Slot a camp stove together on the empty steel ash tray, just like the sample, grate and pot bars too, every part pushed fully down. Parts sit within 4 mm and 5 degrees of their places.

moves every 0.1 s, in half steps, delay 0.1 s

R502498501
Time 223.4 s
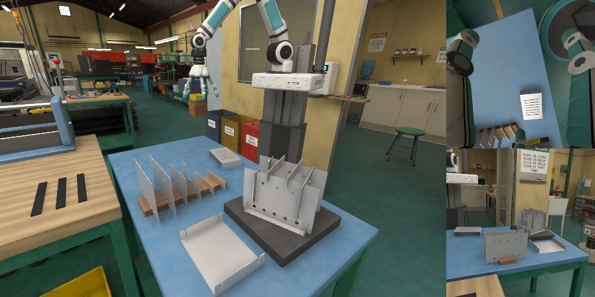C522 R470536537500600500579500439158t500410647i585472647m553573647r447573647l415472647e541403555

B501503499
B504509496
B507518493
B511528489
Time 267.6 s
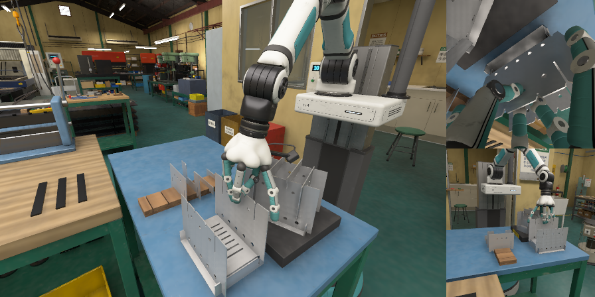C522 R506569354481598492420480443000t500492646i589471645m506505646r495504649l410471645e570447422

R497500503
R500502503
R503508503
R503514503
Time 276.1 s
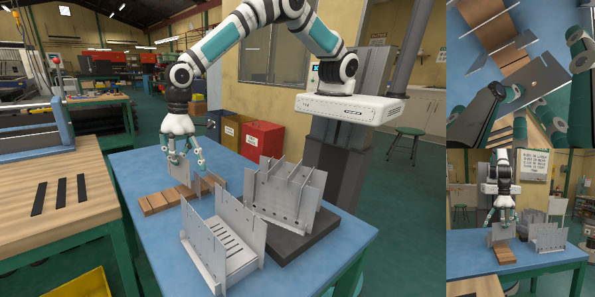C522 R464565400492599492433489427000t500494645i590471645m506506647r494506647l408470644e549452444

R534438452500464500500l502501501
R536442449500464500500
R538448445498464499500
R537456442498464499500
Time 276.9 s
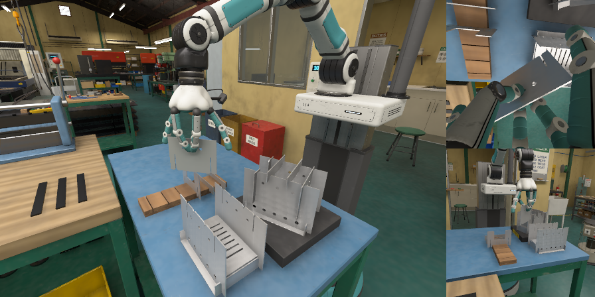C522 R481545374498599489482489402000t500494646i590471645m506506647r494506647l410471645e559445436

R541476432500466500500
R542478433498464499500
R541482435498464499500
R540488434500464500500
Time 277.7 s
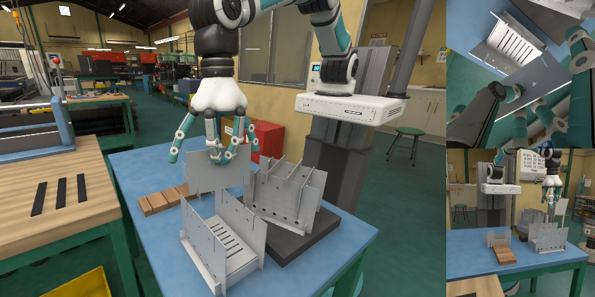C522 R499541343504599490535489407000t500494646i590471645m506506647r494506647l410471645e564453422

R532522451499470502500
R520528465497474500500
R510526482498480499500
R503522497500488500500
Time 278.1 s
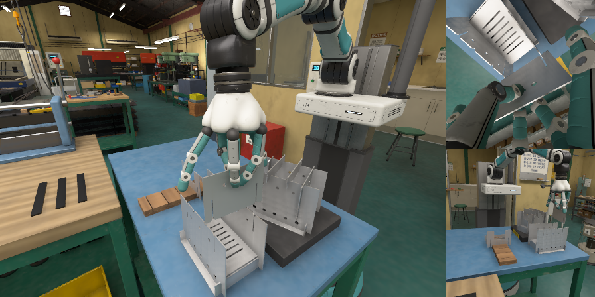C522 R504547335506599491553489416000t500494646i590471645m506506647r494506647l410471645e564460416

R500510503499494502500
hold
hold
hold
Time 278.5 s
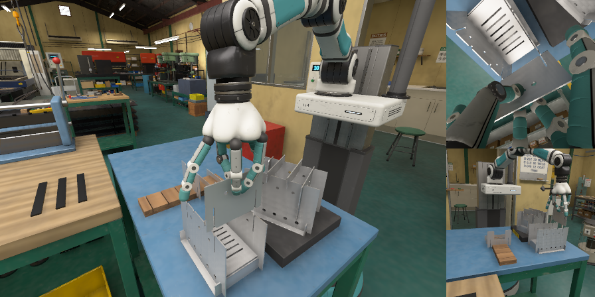C522 R504549335506599491556489418000t500494646i590471645m506506647r494506647l410471645e564461416

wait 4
R500498506
Rt500515491m487487489l501500500
R500496503
hold
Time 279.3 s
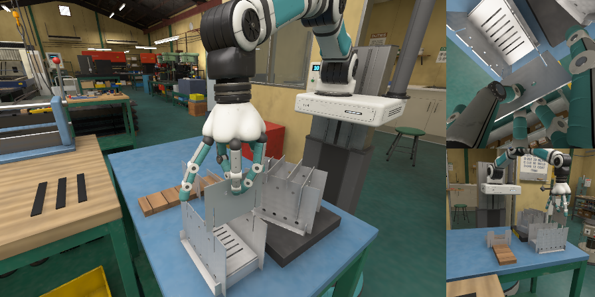C522 R504549335506599491555489417000t500494646i590471645m506506648r494506647l411471645e564461416

R502502504
R503514505
R502520504500500503500
R500520503
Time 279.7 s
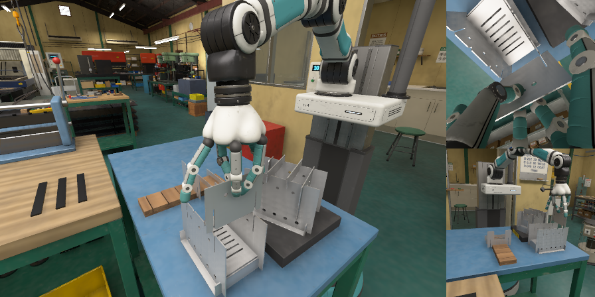C522 R504552335506599491555489417000t500494646i590471645m506506648r494506648l411471645e564461416

R502524504
R502536504
R500540503
R502536504
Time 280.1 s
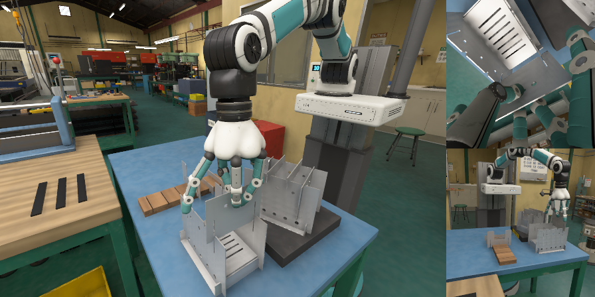C522 R504559335505599491556490417000t500494646i590471645m506506648r494506648l411471645e563464415

R502528504
R502524504
R502528504
R502536504
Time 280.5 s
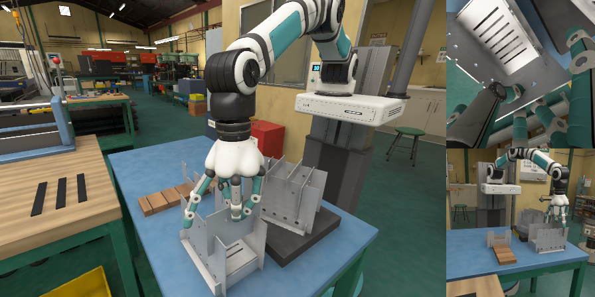C522 R504566335505599491556490417000t500494646i590471645m506506648r494506648l411471645e563467414

R502540504
R502536504
R502524504
R500514503
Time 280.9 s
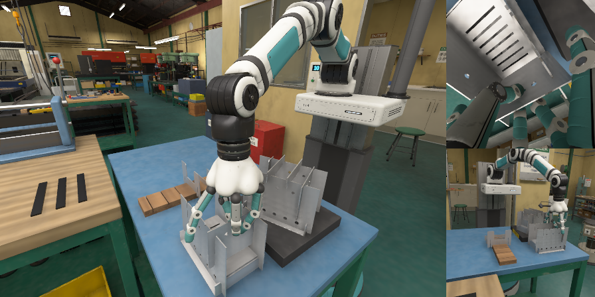C522 R504575335505599491556490417000t500494646i590471645m506506648r494506648l411471645e562471413

R500508503
hold
hold
R500500503t500511493m490490492r510489491
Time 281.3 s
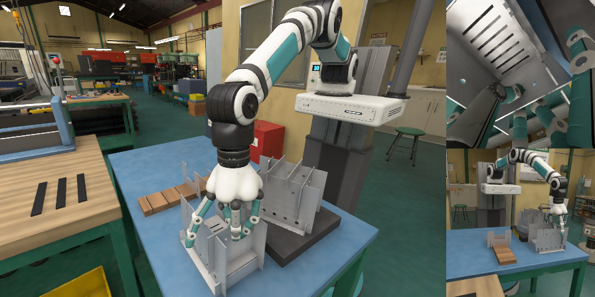C522 R504577335505599491556490417000t500494646i590471645m506506648r494506648l411471645e561472412

R500502503t500504498m497497498r503496498
Rt500499500m500501500r500501500
hold
Rm500500499r500500499
Rt500499499m500500499r500500499
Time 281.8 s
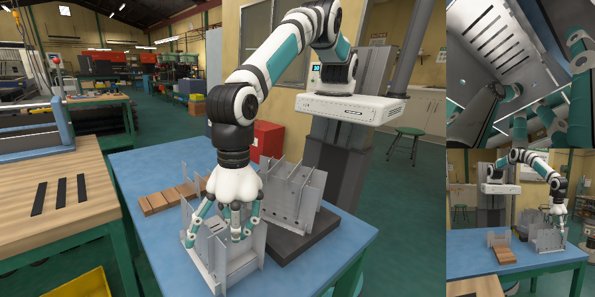C522 R504577335505599491556490417003t500492646i590471645m507508648r493508648l411471645e561473412

Rt500497499m501502499r499502499
Rt500492500i508498496m503505499r497505499l492497496
Rt500489500i513496492m504507499r496507499l485495491
Rt500491501i513496492m504507500r496507500l484495490
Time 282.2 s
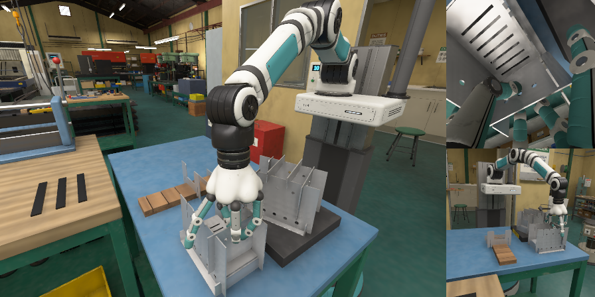C522 R504577335505599491556490417013t500485646i595469642m509512647r491511647l404469642e561472412

Ri513496491m503505500r497505500l486496490
Rt500500501i511496492m501501500r499502500l490497492
R502486504t500497501i509497493m502503500r498503500l493498494
R502472504t500495500i505498495m503504500r497504500
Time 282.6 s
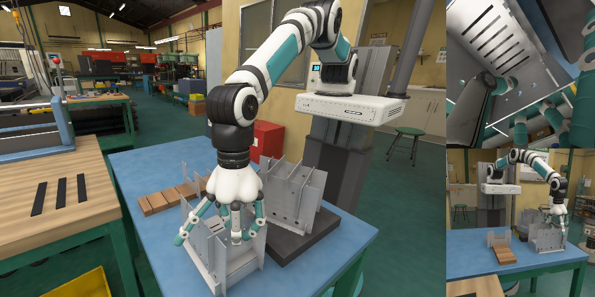C522 R504577335505599491556490417023t500480647i610464632m512516647r488516647l390464631e562472412

R502454504498504499500l497499498
R502442504498510499500i502499498
R499424504500518500500
R499414504500526500500
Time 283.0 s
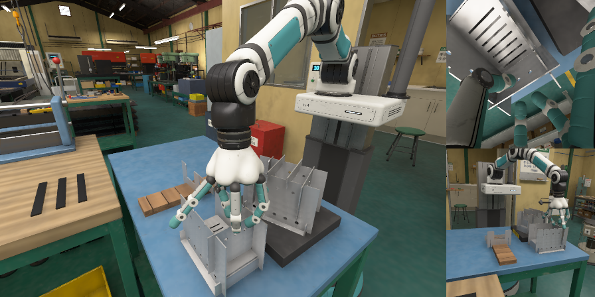C522 R504564335504599490549489413033t500475647i611464631m515520647r486520647l387463629e563465415

R496408510498532499500i502500498
R494408519500536497500
R487416536498536499500
R478432555498536499500
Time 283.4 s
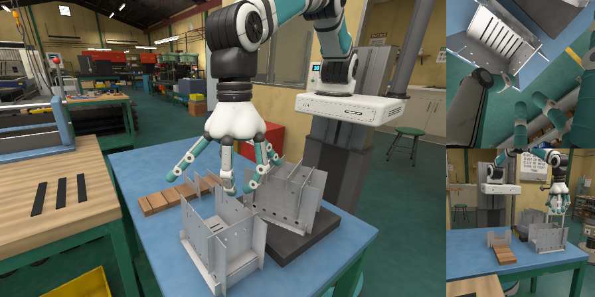C522 R503545339502599488525488404033t500475647i613464629m515520647r486520647l387463629e566453420

R471458573498536499500
R466484584500534500500
R463504587500534500500
R463514585498536499500
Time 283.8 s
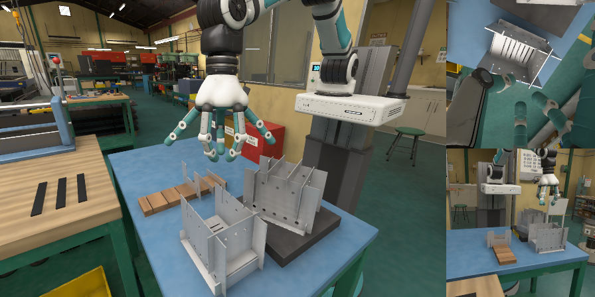C522 R495541356499599487498487401033t500475647i613464629m515520647r486520647l387463629e566444430

R464522583498536499500
R467524583500536500500
R469526584500534500500
R468528581499534502500
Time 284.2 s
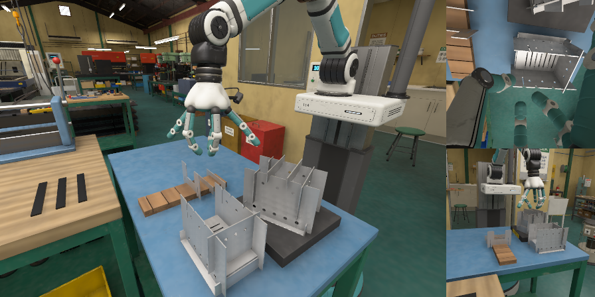C522 R487546374496599487471486405033t500475647i613464629m515520647r486520647l387463629e563441438

R471532581499536502500
R474536581500536500500
R473538583500536500500
R470540583499536502500
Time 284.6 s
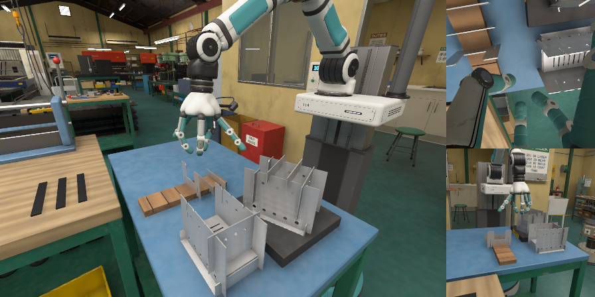C522 R480554391492599488447486417033t500475647i613464629m515520647r486520647l387463629e560440444

R468542579499534502500
R468546576500534500500
R472552566500534500500
R477556554499532502500
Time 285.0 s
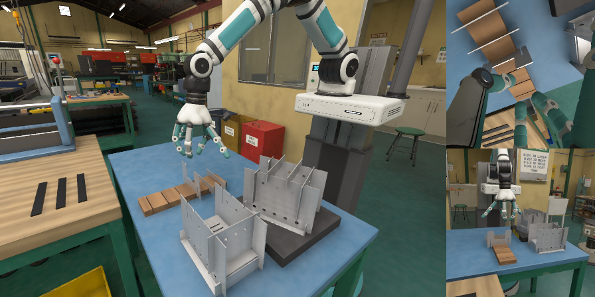C522 R473565407489599489427485434033t500475647i613464629m515520647r486520647l387463629e555443448

R488550535500526503500
R497538516502518501500
R502522504500510500500
hold
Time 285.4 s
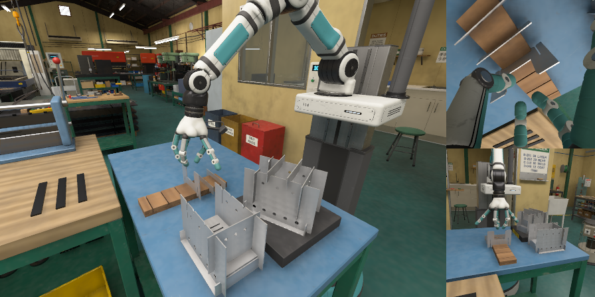C522 R471574411487599491418484445033t500475647i613464629m515520647r486520647l387463629e551447449

hold
hold
hold
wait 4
R503520500t500502500m498498500r502498500
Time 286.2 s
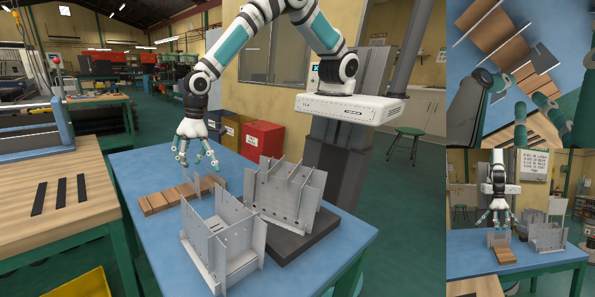C522 R471574411487599491418484445033t500475647i613464629m515520647r486520647l387463629e551447448

R501544498t500505500m496496500r503496500
R500564500r503496500
R499572504t500505500m497495500r503495500
R500562503t500505500m497495500r503495500
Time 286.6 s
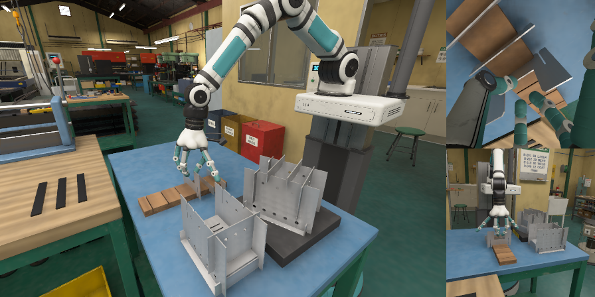C522 R471587411488599491418485445023t500480647i613464629m511516647r489516647l387463629e546454446

R502542501500500503500t500505500m497495500r503495500
R503520500t500505500m496495499r504495499
Rt500505500m496495499r504495499
Rt500505500m496495500r504495500
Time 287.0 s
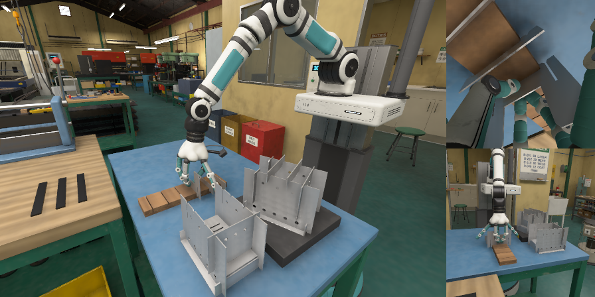C522 R471593411486599491418484445010t500487647i613464629m508510647r492510647l387463629e544458445

Rt500505500m497496500r503496500
Rt500505500m496495501r504496500
Rt500505500m495494501r505494501
Rt500502499
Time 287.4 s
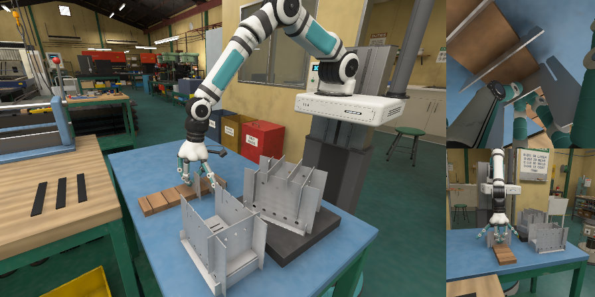C522 R471593411486599491418484445003t500492647i613464629m507507650r493507649l387463629e544458445

Rt500506495i497501503m494494493r506494494l502500502
R502500501t500511492i494502505m491490489r509490489l505502505
Rt500513491m491490488r509490488l507502506
R502494501t500512493i494502505m490489490l507502506
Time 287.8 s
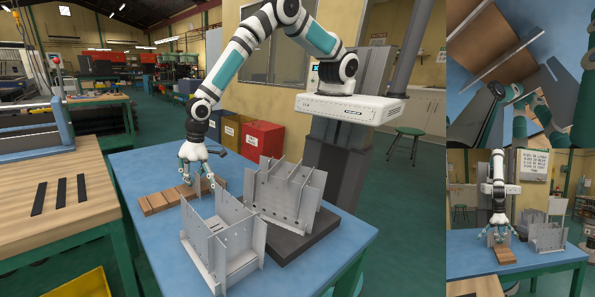C522 R471593411486599491418484445000t500493645i608465633m506506648r494506648l391465633e544458445

R502484501i494502505l506502505
R502472501i494502505r509489492l506502505
R502464501500492500500i494502504
R501460498500484500500i493502504
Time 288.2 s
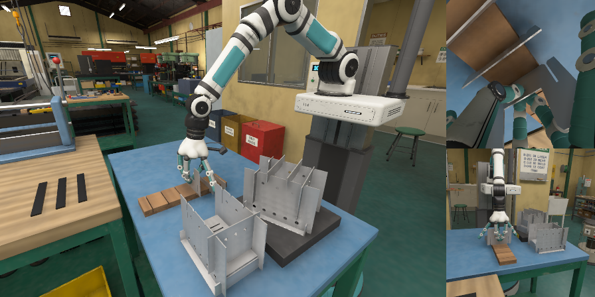C522 R471589411487599491419484443000t500494645i602467638m506506648r494506647l398467639e546455446

R504456493500476500500i493502504l502501501
R505452486500470500500i493502504
R509452478498466499500i493502504l501500501
R509452471498466499500i493502503l504501502
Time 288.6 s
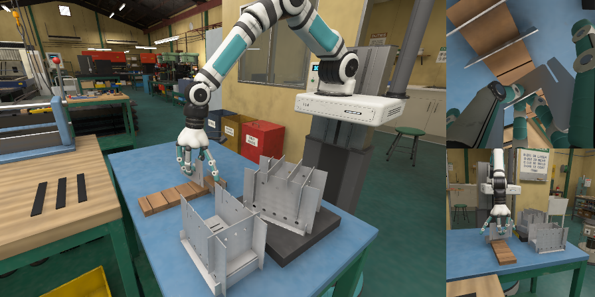C522 R472579408489599488433484427000t500494645i594470643m506506648r494506648l400468640e549450447

R512456465500464500500
R513458464500464500500
R515462462500464500500t500510494r510489491l504501502
R513464461500464500500l504502502
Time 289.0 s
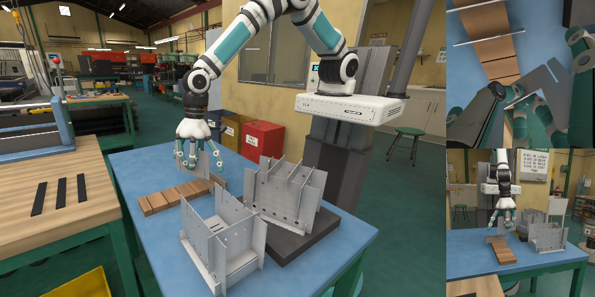C522 R475570399493599486456484412000t500494645i589471645m506506648r494506648l405469642e552447445

R514466459500464500500
R514468457500464500500l504501502
R516470455498464499500
R516472455498464499500
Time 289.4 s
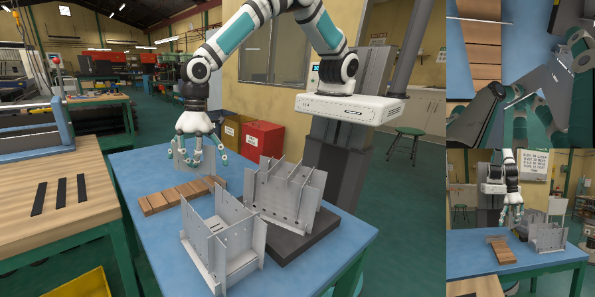C522 R478564389497599484481484403000t500494645i589471645m506506648r494506648l409470645e555447442

R516474455500464500500
R514476454500464500500
R514478454499464502500
R517478454499464502500
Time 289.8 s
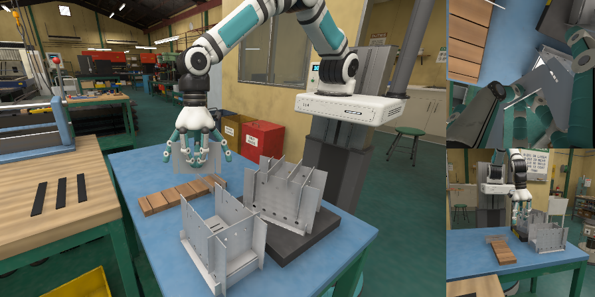C522 R481559379501599484509484402000t500494645i589471645m506506648r494506648l410471645e556448438

R517480454498466499500
R518482452498466499500
R515488452500464500500
R515490452500466500500
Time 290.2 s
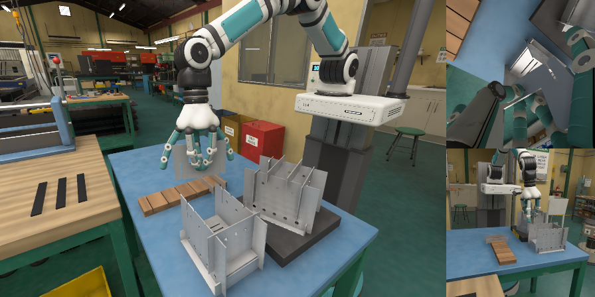C522 R485556368506599485535484408000t500494645i589471645m506506648r494506647l410471645e556451433

R514500459498470499500
R512506468497474500500
R509512484499482502500
R505510494500488500500
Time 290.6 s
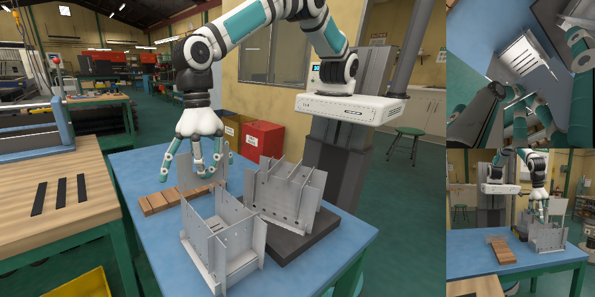C522 R487557360508599486552484416000t500494645i589471645m506506648r494506647l410471645e556456429

R503506500
hold
hold
hold
hold
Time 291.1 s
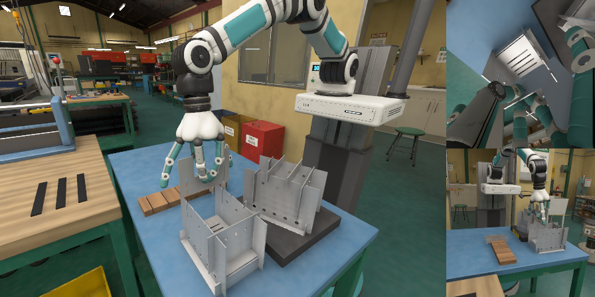C522 R488558360509599486554484418000t500494645i589471645m506506648r494506647l410471645e556457428

hold
R499496504
R499496504500498500500
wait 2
R502510504
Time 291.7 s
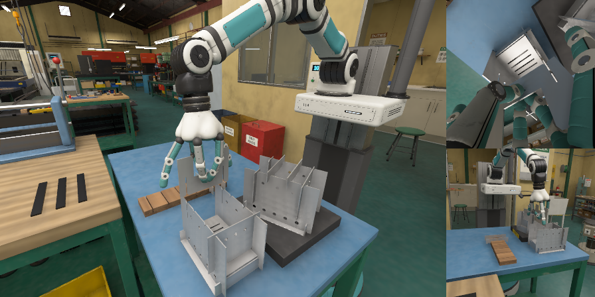C522 R488558360509599487555484418000t500494645i589471645m506506648r494506647l410471645e555457428

R500524506497500500500
R499528504
R499524504498500499500
R500530503
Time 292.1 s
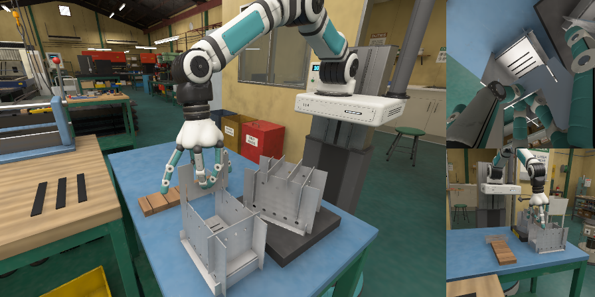C522 R487564360510598485555482418000t500494645i589471645m506506648r494506647l410471645e554460428

R503538503
R503540503
R500534503
R500528503
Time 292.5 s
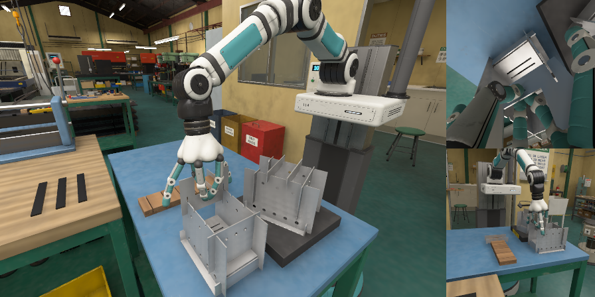C522 R487573360510598485555482418000t500494645i589471645m506506648r494506647l410471645e552464426

R502524504
R500530503
R500540503
R500540503
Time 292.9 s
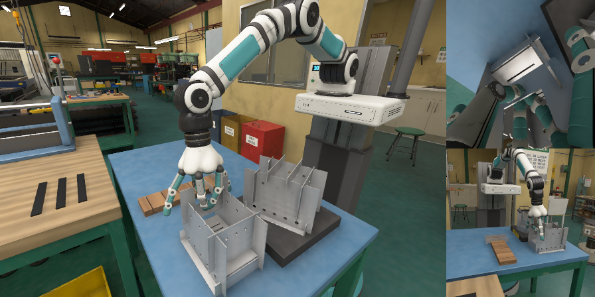C522 R487581360510598485555482418000t500494645i589471645m506506648r494506647l410471645e551469425

R500532503
R500520503
R502512504
R500504503
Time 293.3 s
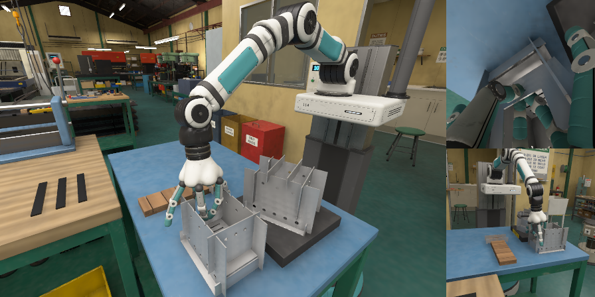C522 R487586360510598485555482418000t500494645i589471645m506506648r494506647l410471645e550472424

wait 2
R502502504t500508496m492491493r508492494
Rt500503499m497497498r503497498
Rt500499500m501500500r499500500
hold
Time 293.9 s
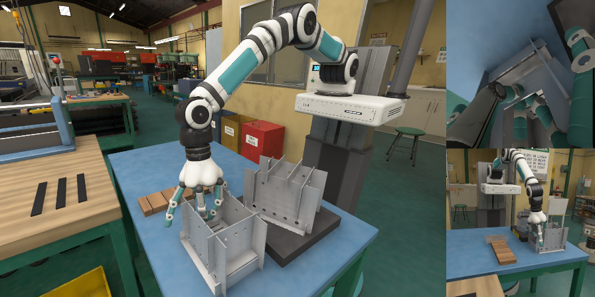C522 R487587360510598485555482418002t500493646i589471645m506507648r493507648l410471645e550472424

Rt500499499m500500499r500500499
R502500501t500499499m500501499r500501499
Rt500496500i503499499m501503499r498503499l497499498
Rt500492500i506498497m503506499r497505499l491497495
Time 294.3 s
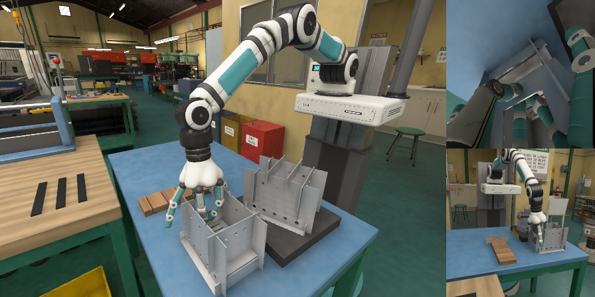C522 R487587360510598485555482418005t500491645i589471645m507509648r492509647l410470645e550473424

Rt500488501i513496493m505507499r496507499l489497493
Rt500491501i521493486m504506500r496506500l481494486
Rt500496501i514495490
Ri511496492m501502500r499502500
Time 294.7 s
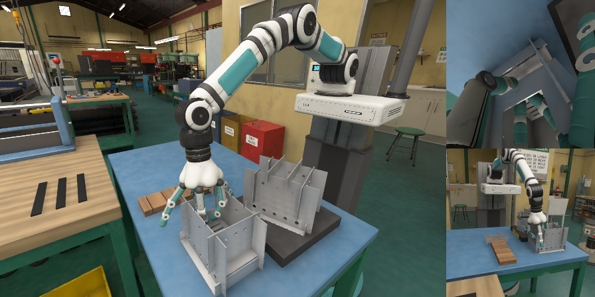C522 R487587360510598485555482418023t500480646i608465634m512515647r488515647l393465633e550473424

R500486503r500501500l495498496
R499472504i504499497
R499452504l499500500
R500434503l499500500
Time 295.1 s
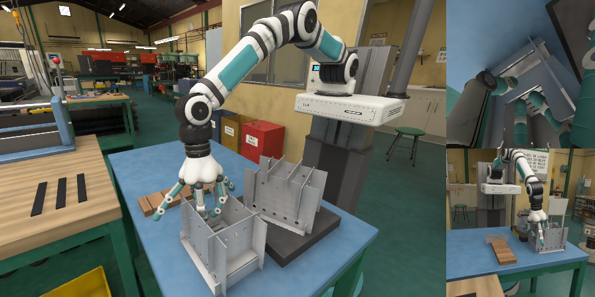C522 R487582360510598485555482418023t500480647i613463629m512516647r488516646l387463629e551469425

R500414503500502500500
R502402507500504500500
R500400516500512500500
R498406527501520498500
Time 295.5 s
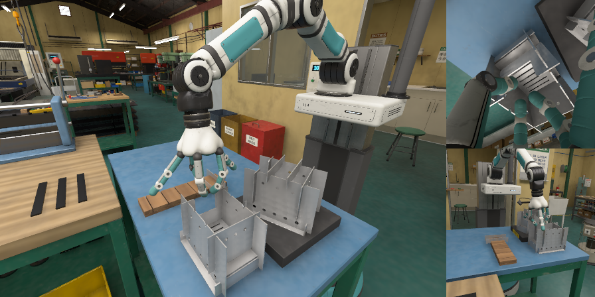C522 R487562361509598485551482416023t500480647i613463629m512516647r488516646l388463630e555457429

R498432538503528500500
R499460547503534500500
R499482550500536500500
R498494551502536501500
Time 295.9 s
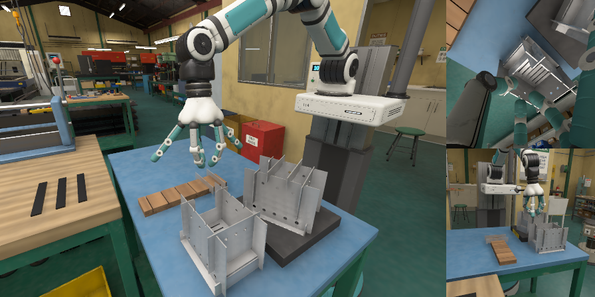C522 R486552370505599484529483406023t500480647i613463629m512516647r488516646l388464630e559447435

R498502551503534500500
R496508550501534498500
R495512549503536500500
R496512550503536500500
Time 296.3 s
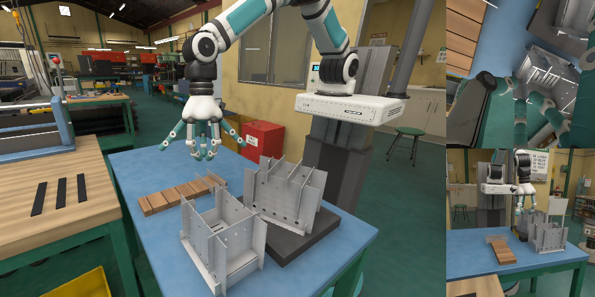C522 R485554381501599485503485401023t500480647i613463629m512516647r488516646l388464630e560443440

R499514550502536501500
R499518550502536501500
R499518547501534498500
R499520547501534498500
